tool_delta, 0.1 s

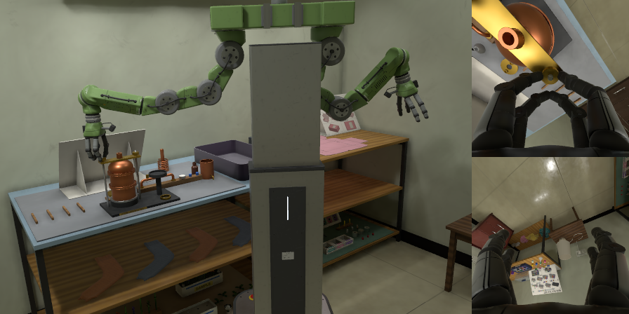R 738 320 1757, 34 94 3, -9 0 100, 126, tips 18 -74 147, 18 74 147, -18 74 147, -18 -74 147. L -588 436 1672, 0 100 -1, -17 -1 -98, 20, tips 19 18 146, 18 -18 146, -18 -6 145, -18 4 146. Base. Camera 1454, -1 26 96, 100 4 0

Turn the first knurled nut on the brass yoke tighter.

R500500500t500500500i500500500m500500500r500500500 L500498499500500510485t499478490i504534481m500531479r500467477 B500500500
